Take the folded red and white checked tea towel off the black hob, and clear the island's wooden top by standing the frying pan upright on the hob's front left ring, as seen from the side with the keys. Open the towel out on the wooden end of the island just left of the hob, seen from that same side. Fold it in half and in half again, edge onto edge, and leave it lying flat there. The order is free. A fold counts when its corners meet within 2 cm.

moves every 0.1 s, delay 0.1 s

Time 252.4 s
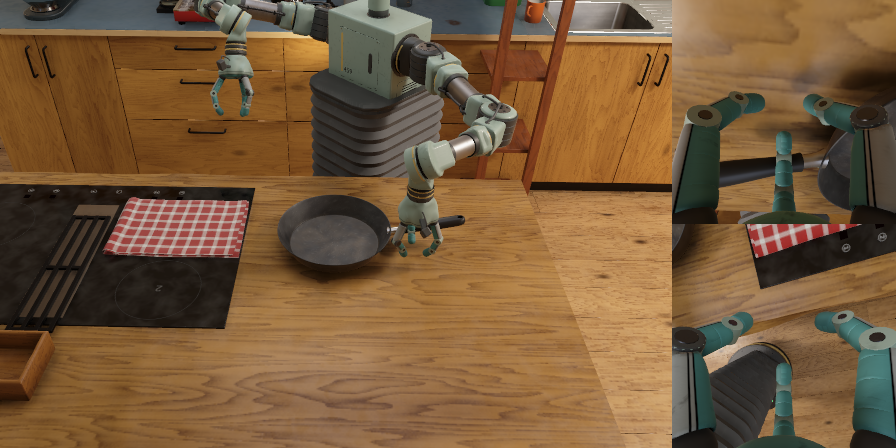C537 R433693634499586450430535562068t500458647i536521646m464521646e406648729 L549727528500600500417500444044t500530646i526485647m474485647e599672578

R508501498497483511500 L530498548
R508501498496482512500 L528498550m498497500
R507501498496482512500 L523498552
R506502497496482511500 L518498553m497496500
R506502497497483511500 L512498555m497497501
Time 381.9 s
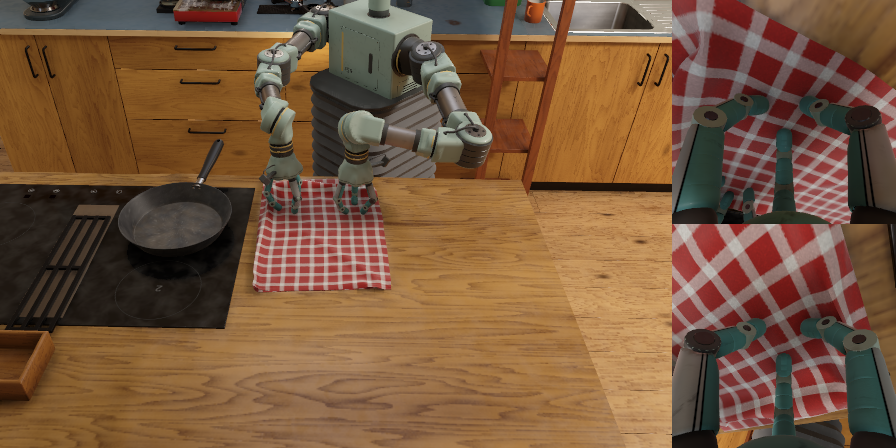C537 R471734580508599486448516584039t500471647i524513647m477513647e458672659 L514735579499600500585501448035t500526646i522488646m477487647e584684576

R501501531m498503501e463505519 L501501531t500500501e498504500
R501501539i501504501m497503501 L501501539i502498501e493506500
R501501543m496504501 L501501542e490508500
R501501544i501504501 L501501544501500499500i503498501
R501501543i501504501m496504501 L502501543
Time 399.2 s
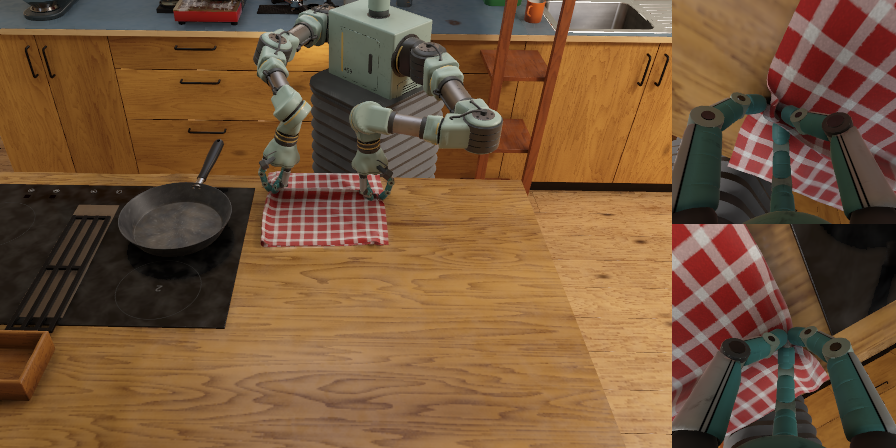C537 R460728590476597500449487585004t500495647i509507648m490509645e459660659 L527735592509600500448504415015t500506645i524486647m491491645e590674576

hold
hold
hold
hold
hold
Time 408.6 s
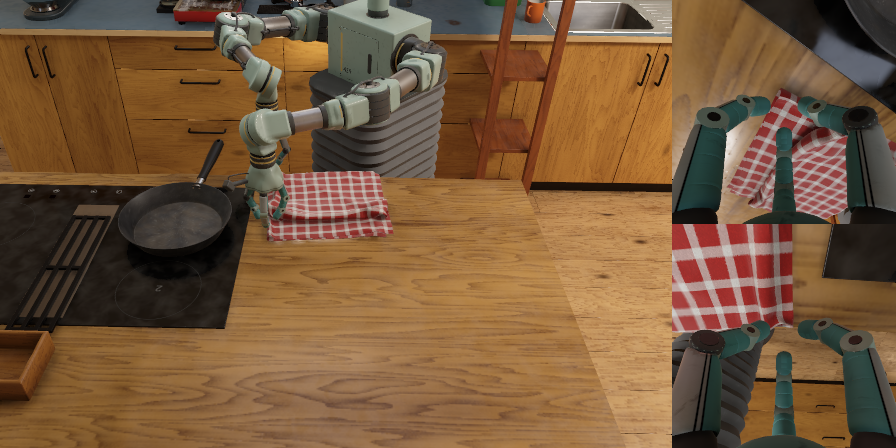C537 R456721617500600500412500547033t500476646i521512647m479512646e428654681 L459721549500600493413503549032t500524647i520488647m479488647e523661585

R515501496500493500500t500496500i503502500m497502500 L518499501497501500500t500507500i507496500m494496500
R530502490500486500500 L535500501495502500500t500515500i514492500m487492500
R544504485500480501500t500497500 L550501500493503500500t500517500i516491500m485491500
R548504483500478501500 L554501501493503500500
R547504484500478501500 L552502501493503500500
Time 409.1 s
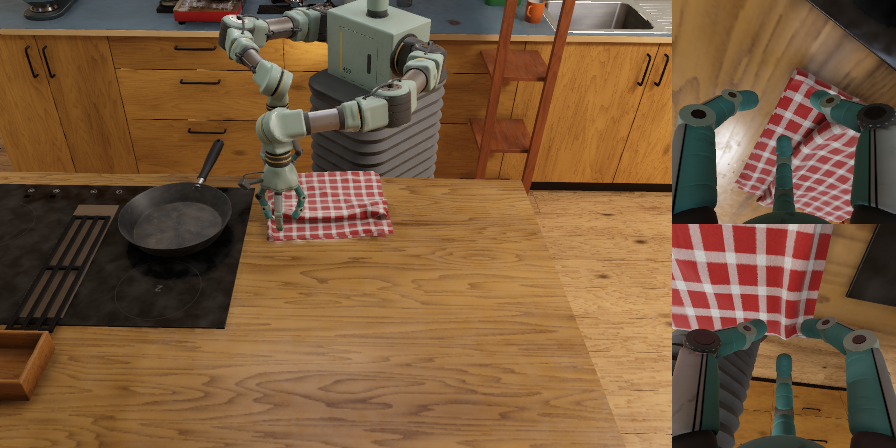C537 R466722613500600500405500532039t500472647i524514647m476514647e433654677 L471722549499599487414506551062t500540647i534480647m466481647e536660580

R543505485500479500500 L549502502493503500500
R540507488500482499500 L543507503494503500500t500501500
R536511491499486499500 L538510503
R533515495499491500500 L531516504498501499500
R527519498499495500500 L524519504
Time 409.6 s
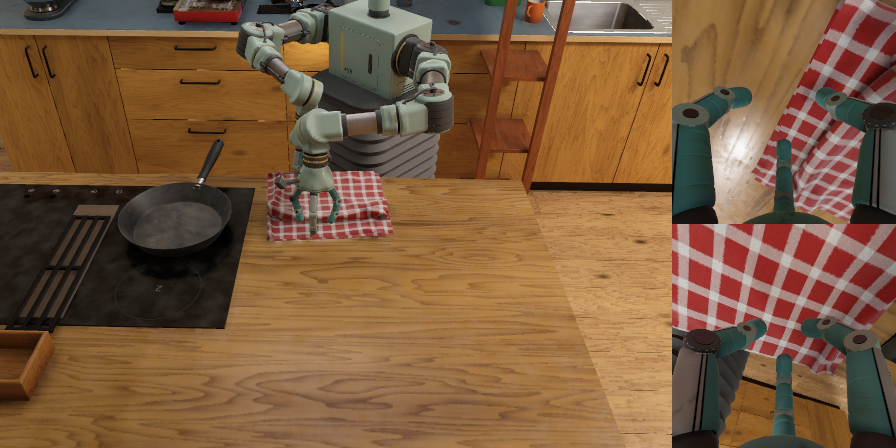C537 R484726607500600500400500505040t500472647i524514647m476514647e446656666 L490725549498598478416510553070t500543647i537478647m463479647e559660574

R520519500 L516519505
R513517501 L511516504
R507513501 L505512504
R503510502 L502510504
R501506502
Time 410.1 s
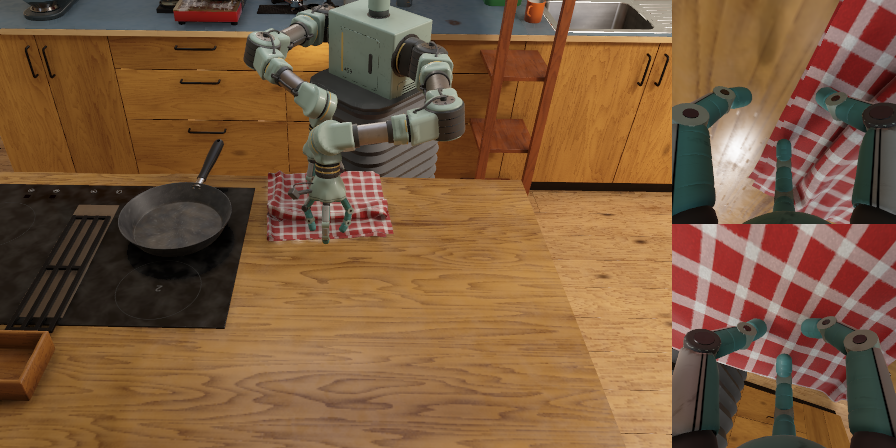C537 R491734606500600500400500502040t500472647i524514647m476514647e451661663 L496733550499598478416511554070t500543647i537478647m463479647e566664573

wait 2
Rm499500500
Lm499501500
hold
L501501501499500500500
Rm499500501 Lt500501500
Lm498501500
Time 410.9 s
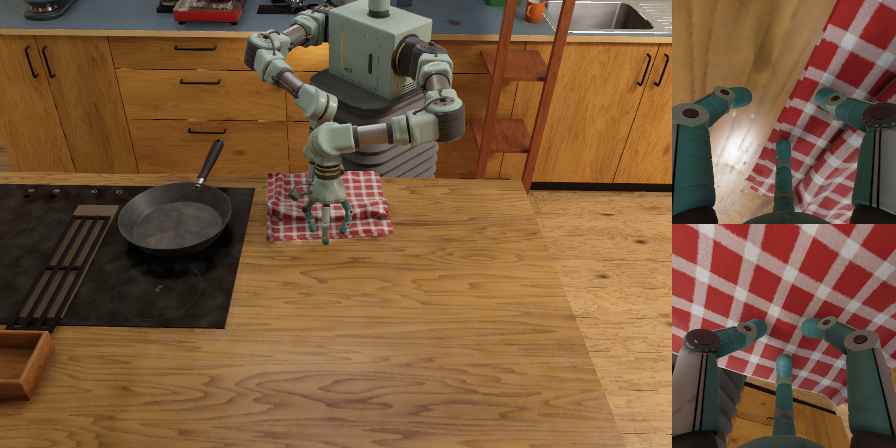C537 R492735606500600500400500502040t500472646i524514646m476514646e451662662 L496733550499598478416511554070t500543647i537478647m463478647e566665573

Rm499499501 L500501499
L500501490
Rt500499501 L501501479
L501501469499500500500
L502501466
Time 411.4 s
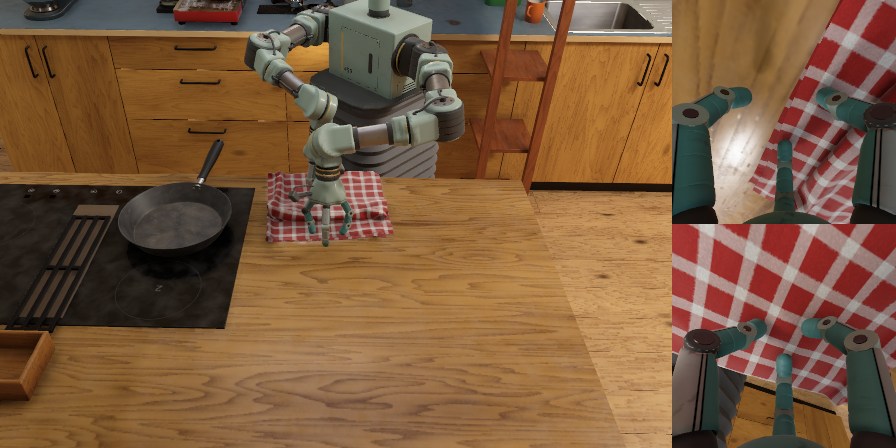C537 R492735606500600500400500502039t500472647i524514646m476514647e451662662 L496733547499597478416511554071t500543647i537478647m462479646e566665573

L502501465498500500500
Rt500499500 L502501466m501499500
L501501466
Rm498500501 L502501466498500500500
L502500465m501499501
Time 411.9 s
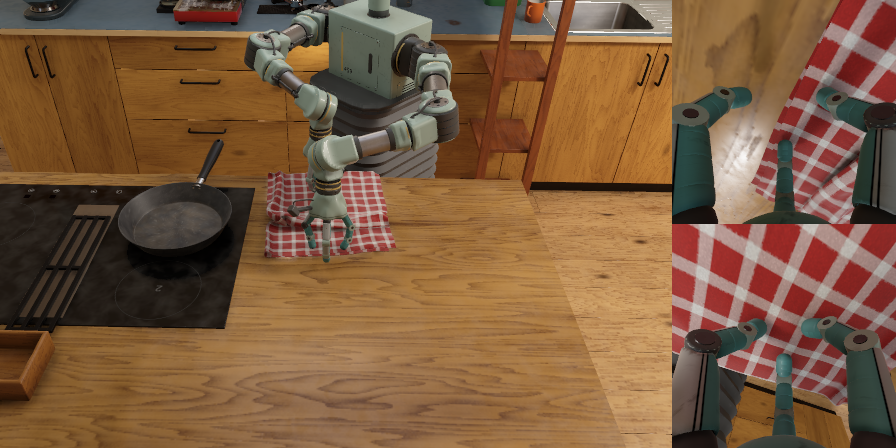C537 R492735606500600500400500502040t500472647i524514646m476514647e451662662 L497733532499597477416512553071t500544647i537478647m462479646e562666573

L502500466
L502500466498500500500t500499500m501498501
L501500468
L501500478
Rm497500500 L501500489
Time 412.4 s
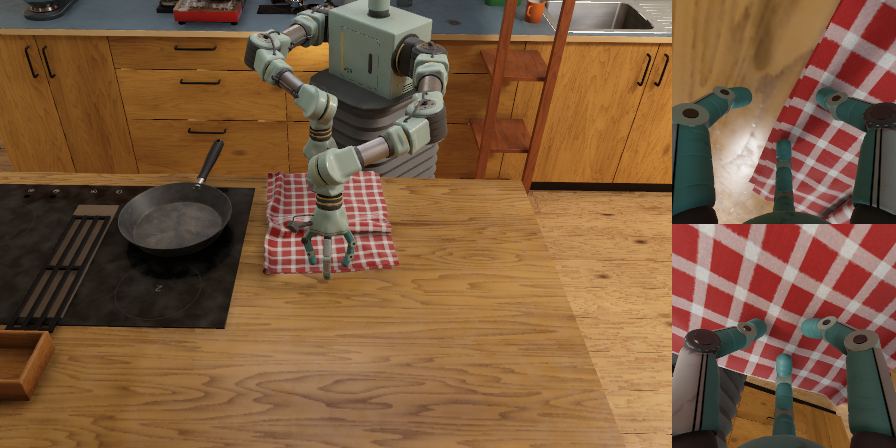C537 R492735606500600500400500502040t500472647i524514646m476514647e451662662 L497733517499597475416512553070t500543647i537478647m463478647e555668574

hold
Lm499500500
Rm498500501
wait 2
L500501499
R500499502 L501502496
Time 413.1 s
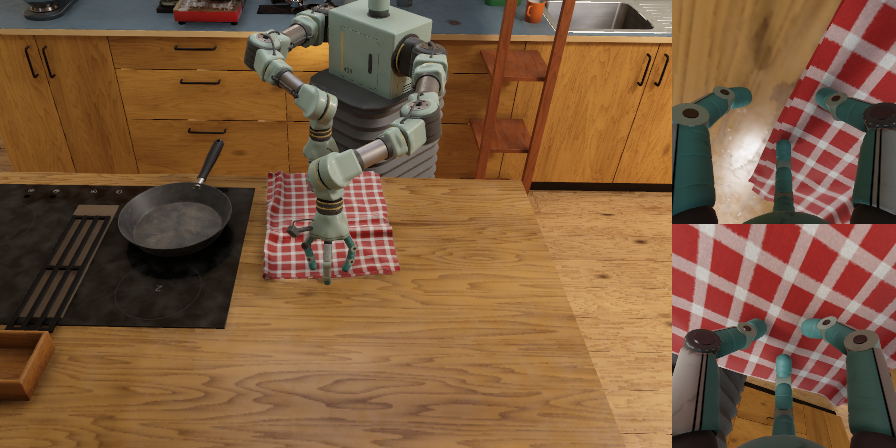C537 R492735606500600500400500502040t500472647i524514646m476514646e451662662 L498733514499597475416513553070t500543646i537478647m463478647e553668574

R500495502 L501502492
R500488502i500501501 L501502488
R501479501 L501502486
R503472501500500499500i500499500m501500500 L501501487
R513475502500499497500t500501500i500499500 L501498488t500500501m499500501
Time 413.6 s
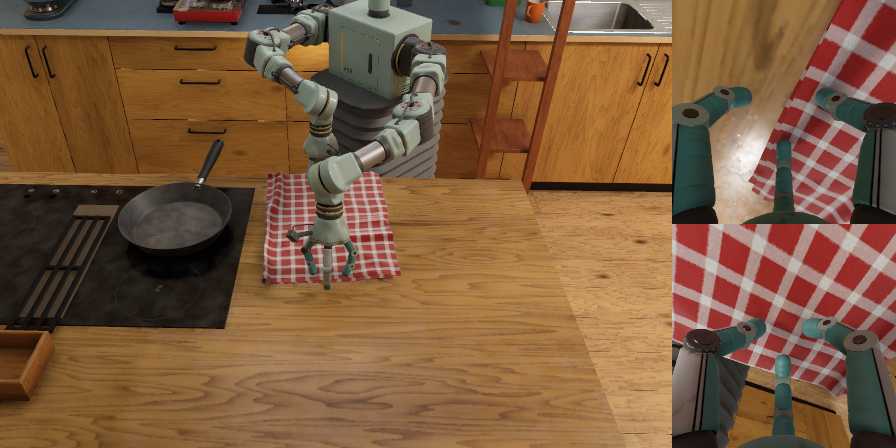C537 R492731606500600500400500502042t500471647i524515647m474514647e451660663 L498733510498597475416512553070t500543646i537478647m463478646e548669575

R524481503500499494500 L501494491
R536489504500498492500e509508494 L502484494
R541493504500498491500 L503476499499498500500
R545495505500498490500 L507474504499494501500m501500500
R545496506500498490500 L512481507500488501500t500500499
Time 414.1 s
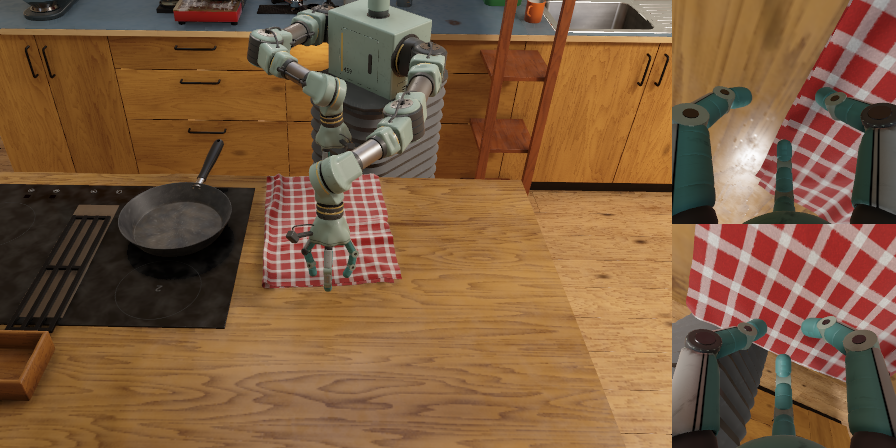C537 R504724607510600500400510500040t500472647i524514647m475514647e454658662 L498729506499597475416513552071t500543647i537478647m462478647e543668577

R545496506500498489500 L517489509501482502500m501500499
R545497505500498490500 L519494508502478502500
R544496504500498489500 L520497509502477502500
R544496504500498490500 L520498509502477502500
R537496504500498491500 L521497509502477502500
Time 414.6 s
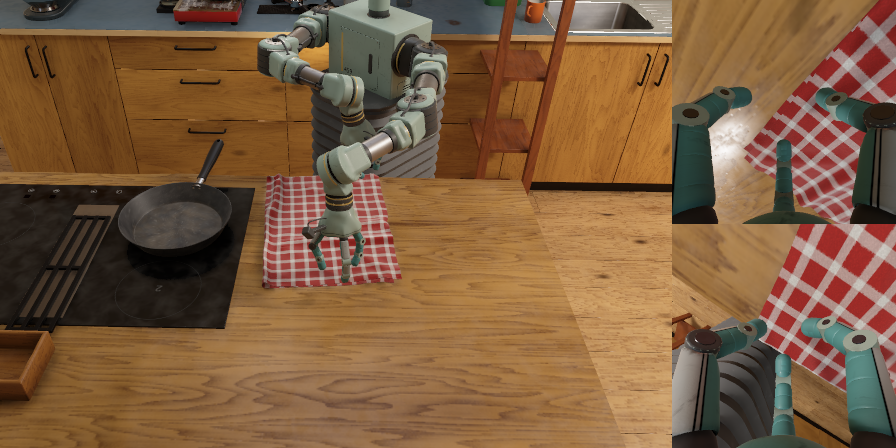C537 R524723608525597501403525497040t500472647i524514647m475514647e460663658 L505725508503597477404509527070t500543646i537478647m463479646e550664575

R529497504500498493500 L521497509502476502500
R517498504 L521496509502476502500
L521497509502476502500
L520497508502477502500
L521498508502477502500
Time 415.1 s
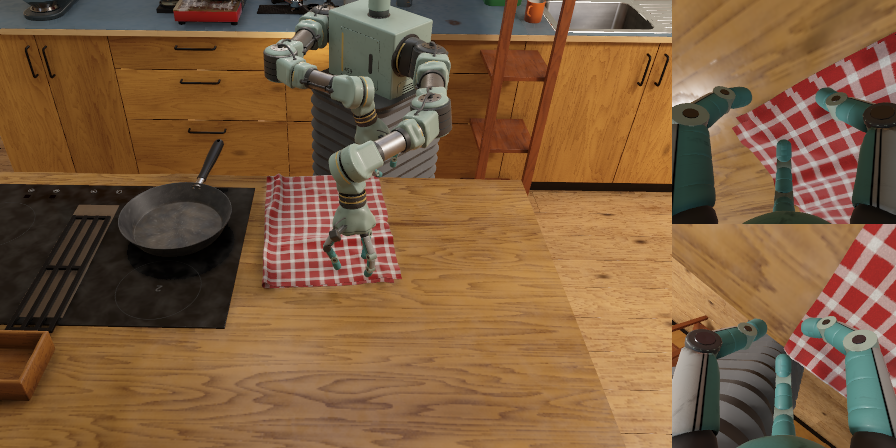C537 R534722609532595502405532495040t500472647i524514647m475514647e464667656 L514725511507598482401506492070t500543646i537478647m463478646e558663574

L520498508502477501500
L521498509502477502500
L521497509502477502500
L521497508502477502500
L521497508502476502500
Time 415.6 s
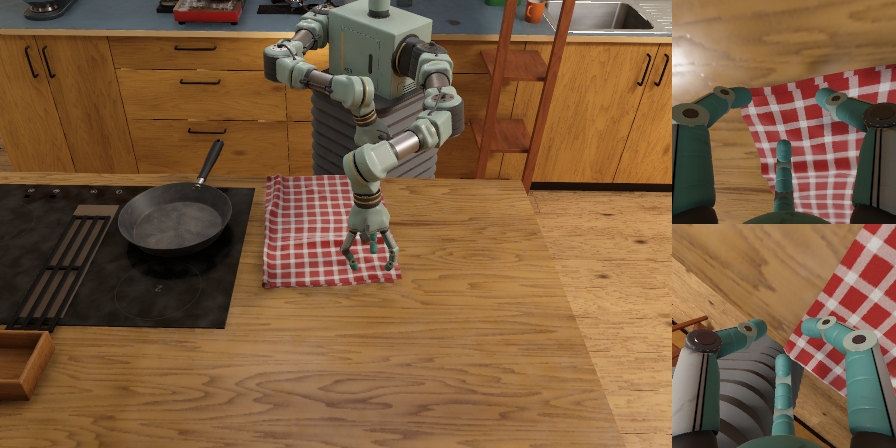C537 R534722609532595502405532495040t500472647i524514647m475514647e464667656 L523724514510599488409504458070t500543646i537478647m463478646e565663573

L520497508502476502500
L521497508502476502500
L521497508502477502500
L521497508502477502500
L521497508502477502500
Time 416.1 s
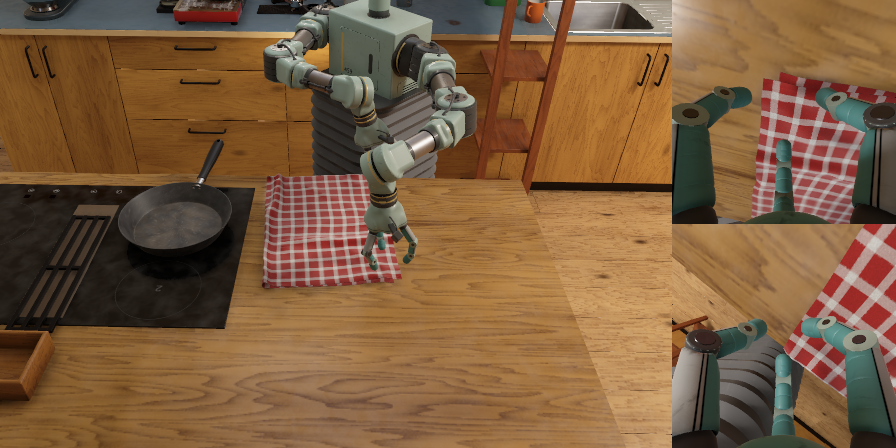C537 R534722609532595502405532495040t500472647i524514647m475514647e464667656 L532724517510599494430503429070t500543646i537478647m463478646e573663574

L520497508502477501500
L519498508501479501500
L513498506501486501500
hold
hold
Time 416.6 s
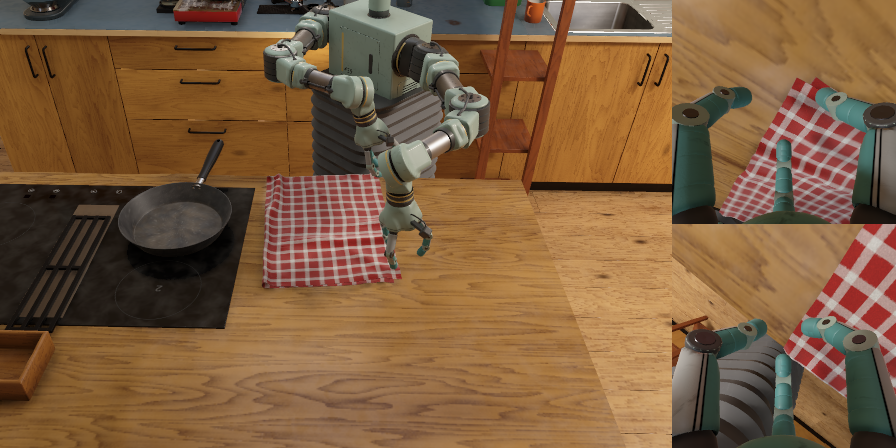C537 R534722609532595502405532495040t500472647i524514647m475514647e464667656 L540724519509600499453503412070t500543646i537478647m463478646e580663574

hold
hold
R500503503 L501503503500499499500t500492500i492505499m507504500
R501508504500499500500 L502507503t500488500i489506499m510506500
R501512505500498500500 L503511504500498499500t500488500i489506500m510506500
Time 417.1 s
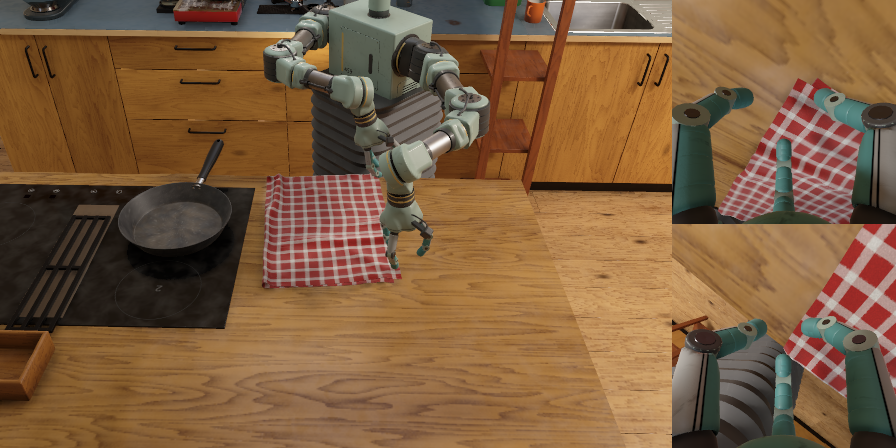C537 R534723609532595502405532495040t500472647i524514647m475514647e464667657 L540724519509600500454504411063t500539647i534480647m466480646e580663574

R500513504500497500500 L503511503t500497499i496502499m504502499
R500512505500497500500 L503512503500498500500t500487496i483510494m517510494
R500512505 L503512503500498499500t500499500i499501500m502501500
R500511504499498500500 L502511503t500488497i486508495m514508495
R500510503 L501509503t500503502i505497503m496497503
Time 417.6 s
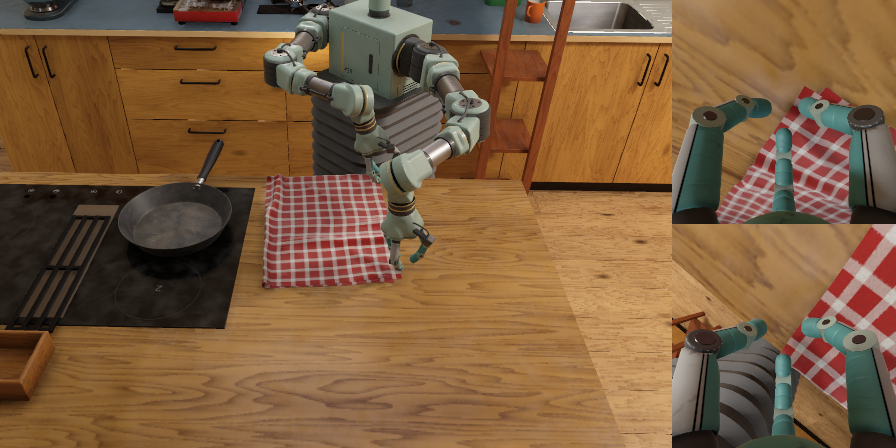C537 R534729611532595503406532492040t500472647i524514647m475514647e463670657 L542730520510599500457505410033t500526645i520488644m479488644e581666574

R499509503 L500508503t500493498i491505497m509505497
R500508503 L501507502t500506502i507496503m493496503
R500508502 L501506502
R501506502 L501506502
R500504501 Lt500502501
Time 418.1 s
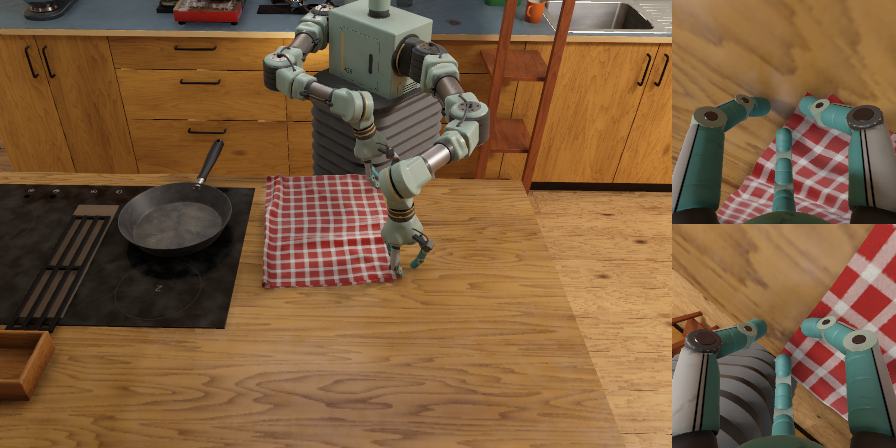C537 R534733611532595503406532491040t500472647i524514647m475514647e463673657 L542734520510599500457505410036t500527646i522487646m478487646e581668574

Rm501501500 L500502502
Ri500501500 Lm497499501
Lm497498502
Ri500502500m500502500 Lt500502501m496498502
Lt500498501i497502500m501501501
Ri500502500m500503500 L499502502t500497501i496502500m502502501
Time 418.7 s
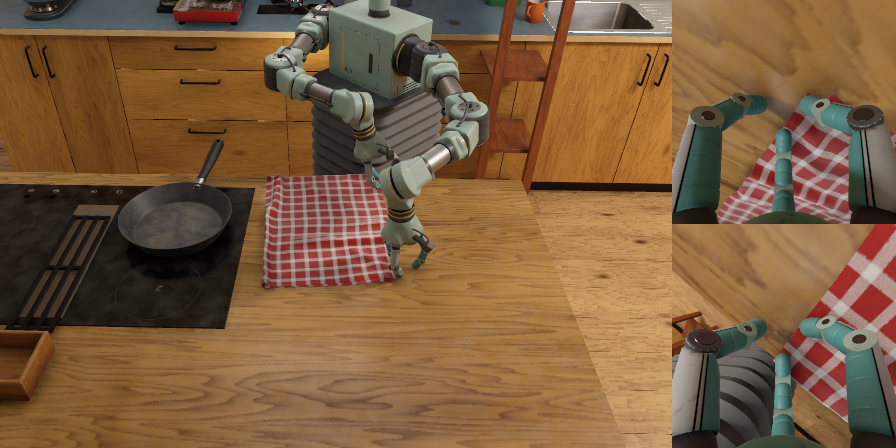C537 R534734611532595503406532491039t500472647i524513647m476513646e463674657 L542735520510600500457504410037t500527646i524486646m478487646e581669574

L499502503t500496500i496502500
Rm500503501 L499501503t500495500i496502500m503502501
Rm500503501 L499501503t500496500i496502500m503502500
Ri500503500 L499501502t500496500i496502500
Rm500504501 L499502502t500496500i496503500m503503500
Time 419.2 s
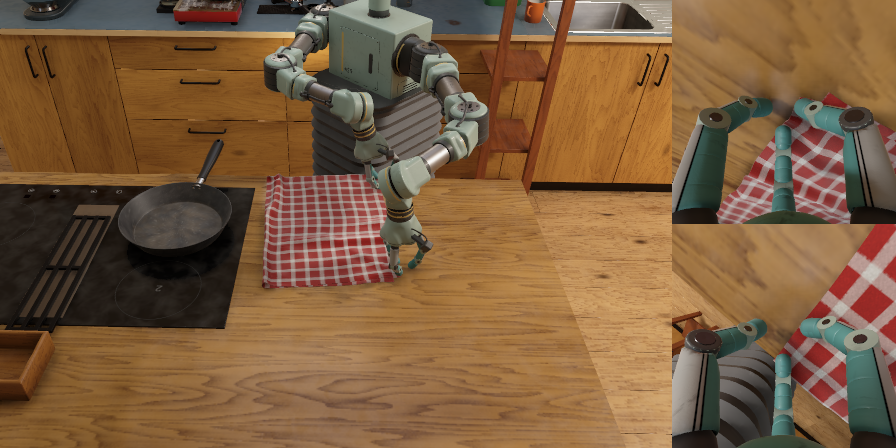C537 R534734611532595503406532491039t500472647i524513646m476513646e463674657 L541735520510600500457504410025t500520646i518489646m483489646e581669574

L499501502t500496501i496503500
Ri500502501 L499501502t500497501i496503500m502502501
L499501502t500497501i496502500m502502501
R500501501m499504502 L499501503t500496500i496502500m503502501
L499502503t500496500i496502500m503503500
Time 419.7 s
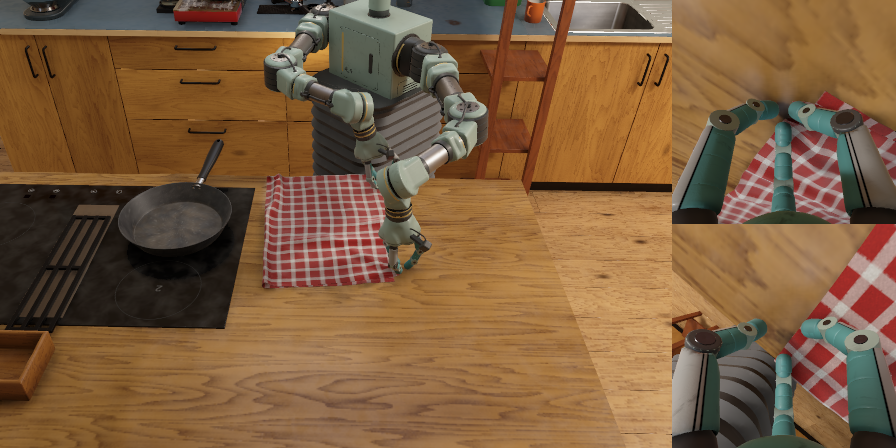C537 R534734611532595503406532491039t500472647i524514646m476513646e463674657 L540735520510599500457504410013t500513646i512493647m487492646e580669574

L499502502t500496500i496503500m503503500
L499501502t500496501i495503500m503503501
Lt500497501i495503500
Ri501502501 L499501502t500496501i495503500m503503501
Rm499505501 Lt500498500i494503500m504504500
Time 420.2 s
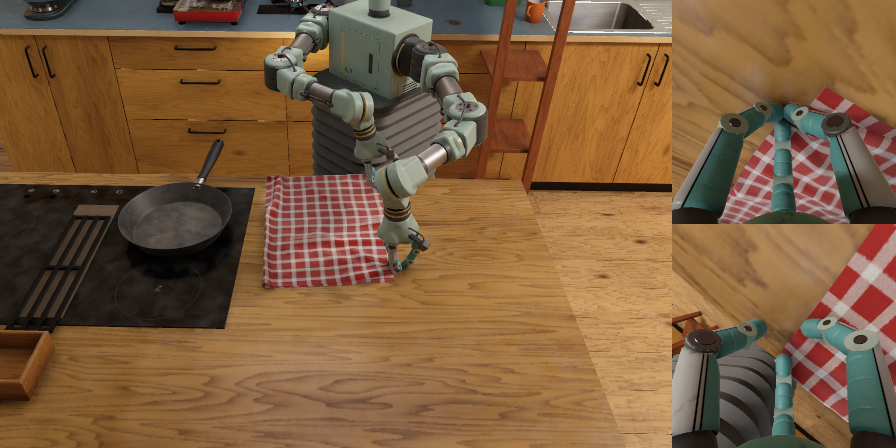C537 R534734611532595503406532491039t500472647i524514646m476514647e463674657 L540734521510599500457504410002t500508647i507496648m491493647e580669574

Ri501501501 Lt500499499i493504498m503503499
Rm498504501 L500503502t500490495i488507493m510508494
Lt500477487i474515478m524516481
Lt500467477i463521462m535522466
Lt500466474i461523457m537524461
Rt500505500i497498501m503500501
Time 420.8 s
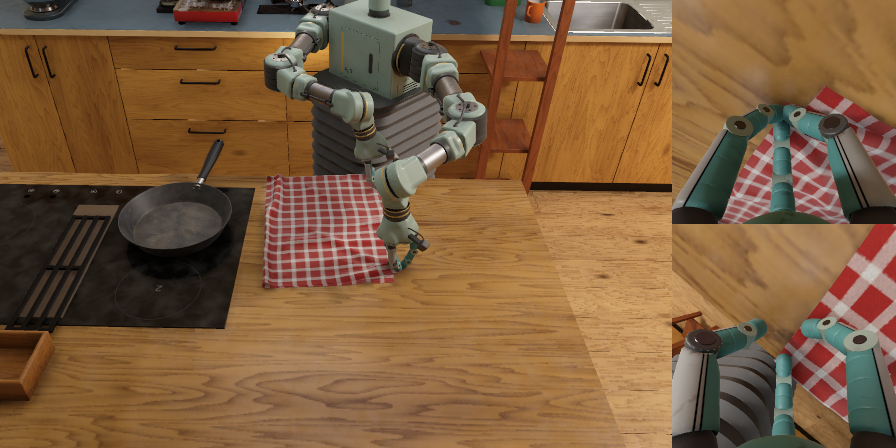C537 R534734611532595503406532491039t500472647i524514647m476514646e463674657 L539735521510599500457504410000t500506647i505496648m494493647e580669574

R499502500i496497500m504498500
R498502499t500506500i495497500m504498500
Rt500505500i495497500m504498500
R499501499t500505500i495498500m504499500
R499501499t500505500i495498500m504499501 Lm535525462
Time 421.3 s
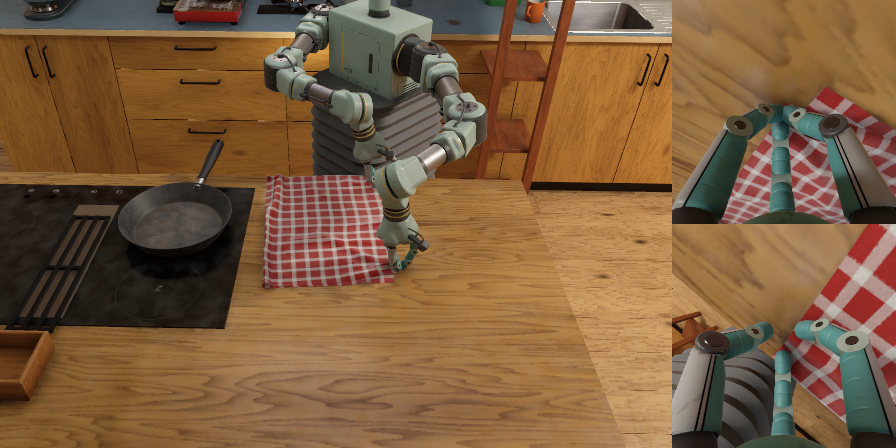C537 R534734610532595503406532491026t500480647i519510647m481510646e463674657 L539735521510599500457504410000t500505646i505497648m495493646e580669574

R499501499t500505500i495498500m504499501
R499501499t500505500i495498500m504499501
R499501499t500505500i495498500m505499500
R499501499t500505500i495498500m505499500
R499501499t500506500i495498500m505499500
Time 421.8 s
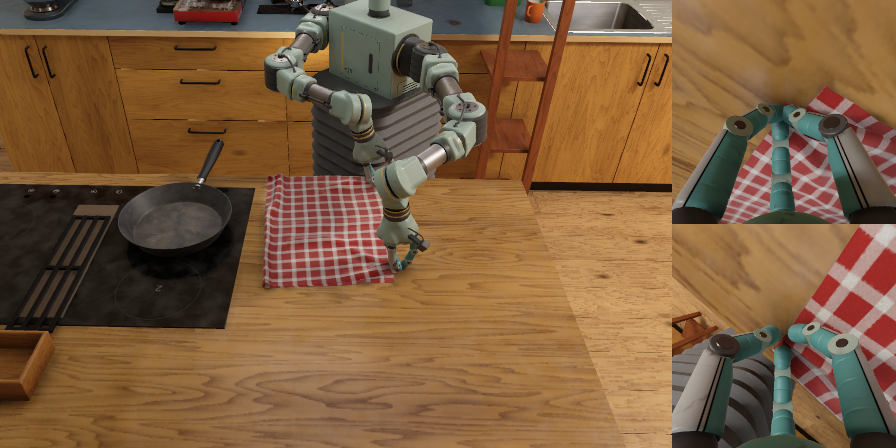C537 R533734609532595503406532491011t500488647i512506647m486506646e464674657 L539735521510599500457504410000t500505646i505497648m495493646e580669574

R498501499t500506500i495499500m505499500
R498501499t500506499i495499500m505499500
R498501499t500506499i495498500m505499500
Rt500506499i495498500m505499500
R499502499500500500500t500506499i499500499m506499499
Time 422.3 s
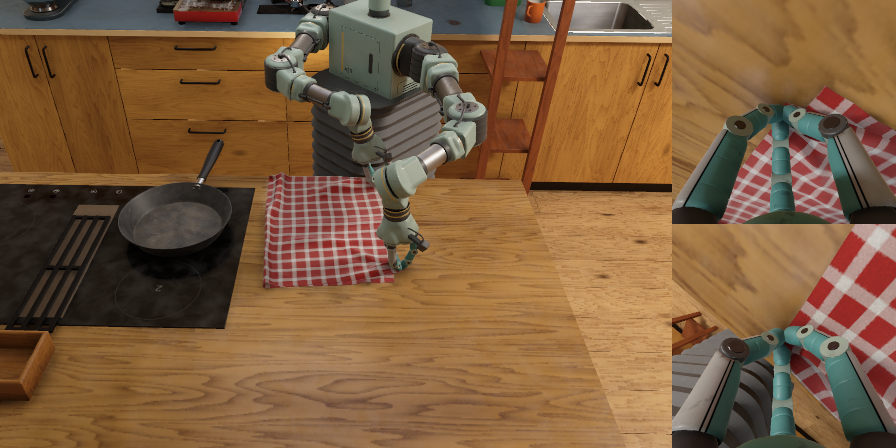C537 R533734609532595503406532491001t500494648i508503647m490503647e464674656 L539735521510599500457504410000t500505646i505497648m495493646e580669574

R499502499t500502499m507499499
Rt500515492i482491489m518492489
Rt500525482i468483475m531486475
Rt500534472i460478460m540481459
Rt500533473m539481460
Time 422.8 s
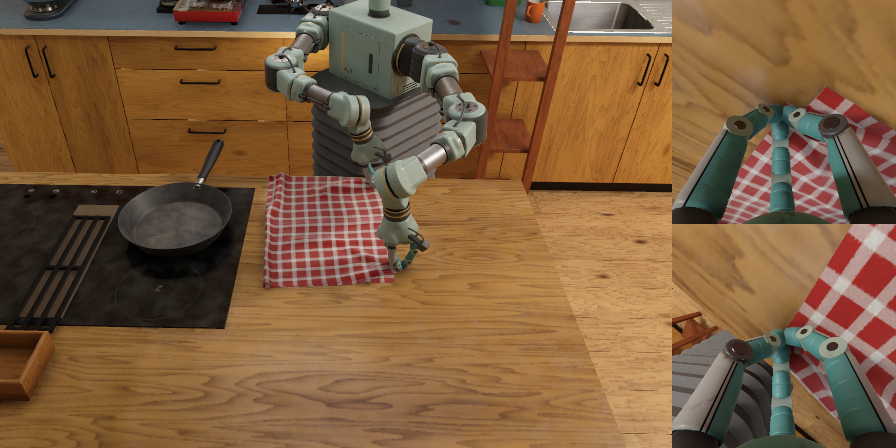C537 R532734608533595503406533491000t500496647i507504647m491501647e464674656 L539735521510599500457504410000t500505646i505497648m495492646e580669574

hold
Rm539482461
Ri463477461
R499499502 L501500502
R499495502 L500496502
R498490502 L499491502
R495485501 L495486501
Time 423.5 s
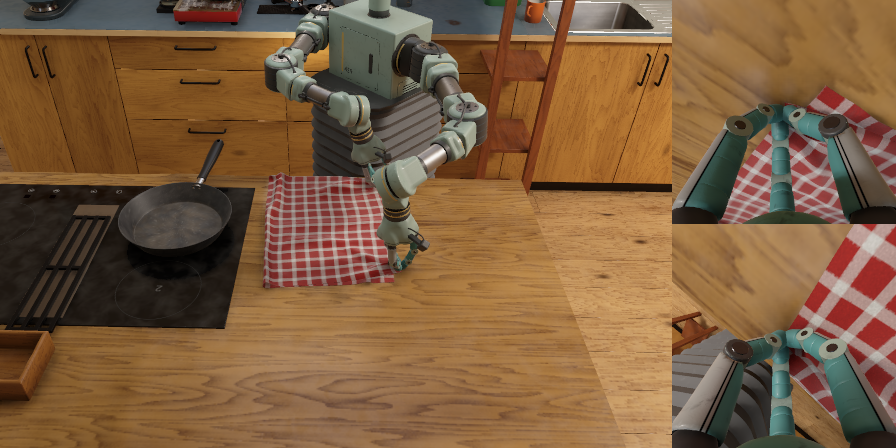C537 R532734608532595503406532491000t500497646i505505646m492501647e464674656 L539734521510599500457505410000t500505646i505497648m495492646e580669574

R492482501 L492482501
R487481502 L487480502
R485481502 L485479502
R484481501 L484480501
R486483500 L486483501
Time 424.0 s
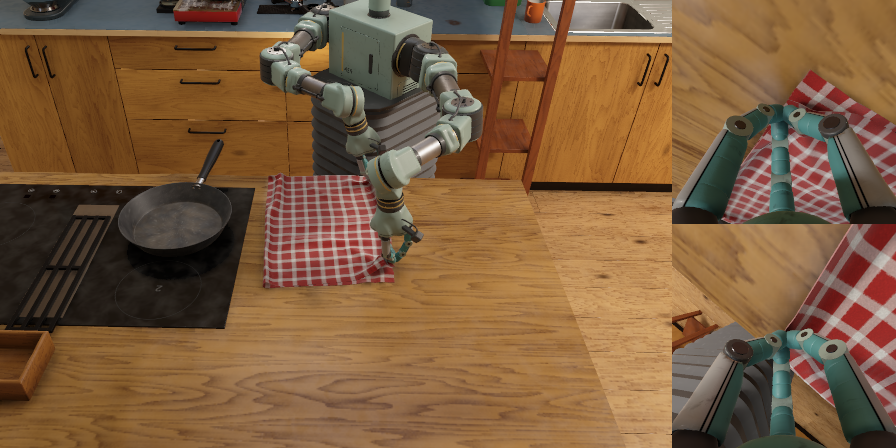C537 R528727608532595503406532491000t500497646i504506646m492501647e461669657 L535727520510599500457505410000t500505646i505497648m496492646e577665574

L491489501
R497495502 L497494502
hold
hold
hold
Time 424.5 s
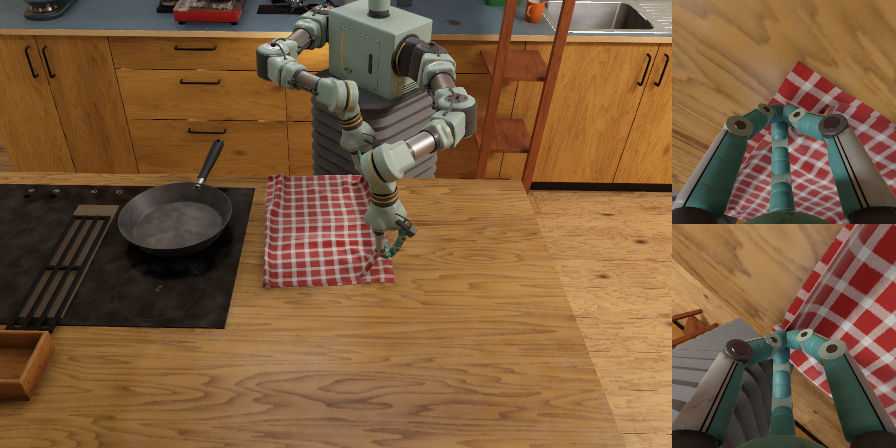C537 R525724607532595503406533491000t500497646i504506646m492501647e459667658 L532724520510599500457505410000t500505646i505497648m496492646e573663573

hold
hold
hold
L500498503
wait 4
R486486501498500501500 L486486501496500504500
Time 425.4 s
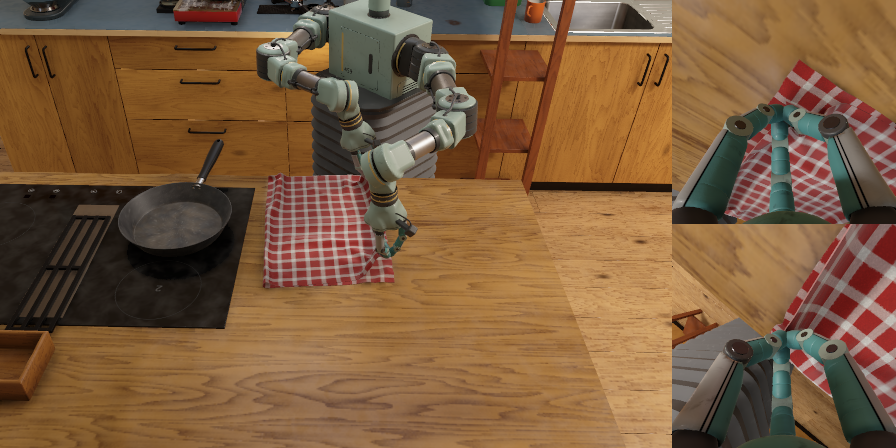C537 R525724607532595503406532491000t500497646i504506646m492501647e459667658 L532724520510599500457505410000t500505646i505497648m496492646e573663574

R473474500496500503500 L472474501493500507500
R461463499494501504500 L460463501490500510500
R460462500494501504500 L458461502490500510500
R460462499494501504500 L459461501490500510500
R461462498494501504500 L460462500491501510500
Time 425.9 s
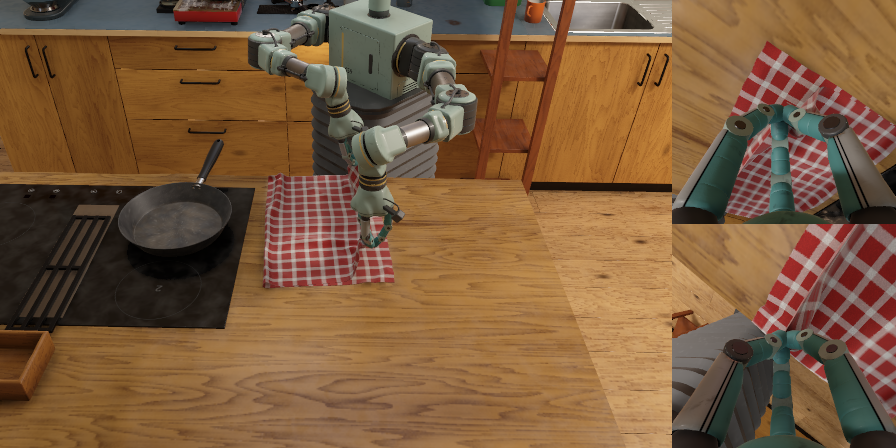C537 R514714606529596497405528490000t500497646i504506646m492501647e452659662 L520714520501600491457492410000t500505646i505497648m496492646e572660574

R461462498494501504500 L460463499491501510500
R460462499494501504500 L460463499490501511500
R460462499494501504500 L459462500490500511500
R460462499495501504500 L459461501490500510500
R461462499495501505500 L459461501490500509500
